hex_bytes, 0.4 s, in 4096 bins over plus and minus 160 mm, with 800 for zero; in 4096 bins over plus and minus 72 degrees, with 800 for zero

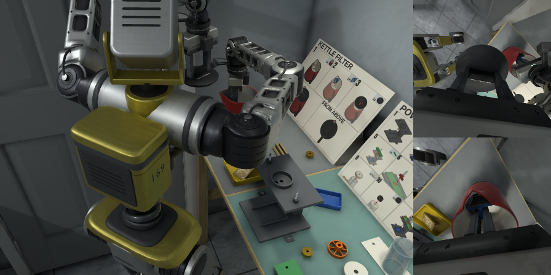R 106 712 1082, 0 100 0, 11 0 99, 7. L -22 515 949, 0 100 0, 72 0 70, 55. Base. Camera 841, 0 63 77, 100 0 0

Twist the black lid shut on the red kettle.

7FE7FF80B800800800C6D80080080080080080097A800800800
